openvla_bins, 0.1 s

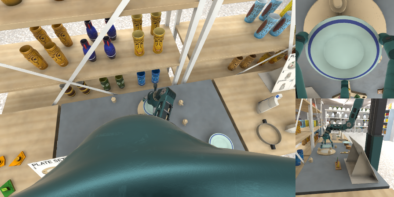R 44 52 920, 0 45 89, 85 48 -24, 142, tips 0 -83 152, 67 39 153, -67 39 153. Base. Camera 934, 0 -45 -89

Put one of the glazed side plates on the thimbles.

128 128 128 128 128 128 219 128 129 128 128 128 128 128 129 128 128 128 128
